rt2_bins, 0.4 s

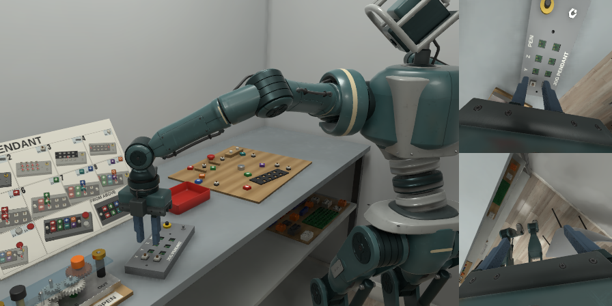R 358 -212 205, 0 0 -100, 0 -100 0, 110. L -105 738 67, 0 0 -100, -42 -91 1, 29. Base. Camera -919 695 549, 93 -17 -33, -18 -98 0

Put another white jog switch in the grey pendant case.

0 128 128 128 128 128 128 0 187 95 129 126 127 115 188 128 128 128
